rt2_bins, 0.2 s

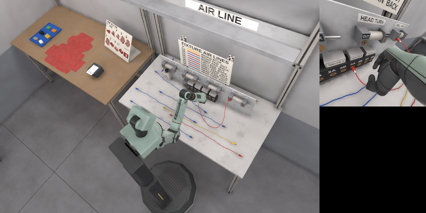R 665 150 122, 17 18 -97, 72 -69 0, 11, tips 23 35 129, 24 78 130, 8 53 90, -13 48 80. Base. Camera -129 -599 1925, 24 46 -86, 73 -67 -15

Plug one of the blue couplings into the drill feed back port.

0 125 122 128 112 137 146 230 128 128 128 128 128 128 128 128 128 128 128 128 128 128 128
